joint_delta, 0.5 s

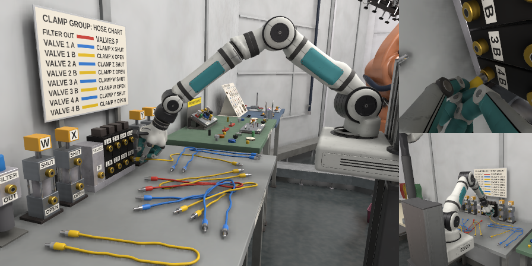R joints -22 46 83 -19 24 104, 759 244 56, 49 5 -87, 36 -92 15, 11, tips 0 -3 145, -20 7 93, 13 20 148, -7 12 149, 12 4 124. Torso joints 670. Base. Camera 123 1132 393, 40 -89 -22, -91 -42 1

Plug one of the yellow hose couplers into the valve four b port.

R501491516489488510489t500496500i500500501m496491497r514491492l500500500 B500500500
